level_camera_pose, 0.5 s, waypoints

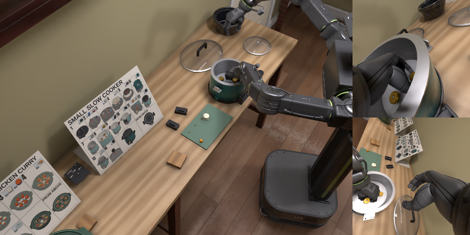R 259 1079 1319, 1 100 -1, -95 0 -32, 35, tips 13 15 104, 20 63 105, 5 63 105, -8 34 55, -18 33 50. L 294 1333 1249, 16 98 11, 62 -2 -79, 16, tips 13 -19 104, 13 -59 105, 5 -37 59, -8 -34 53, -18 -34 47. Base. Camera 1399, 0 80 60, 100 0 0
R565770580501600499405500468035t500500500i500500500m500500500r500500500l500500500 L574833562516598511562498421016t500500500i500500500m500500500r500500500l500500500 B500500500

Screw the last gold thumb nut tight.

R565770580501600499405501468036 L573833562516598510562498421000t497483496i504517495r500500499l500500499
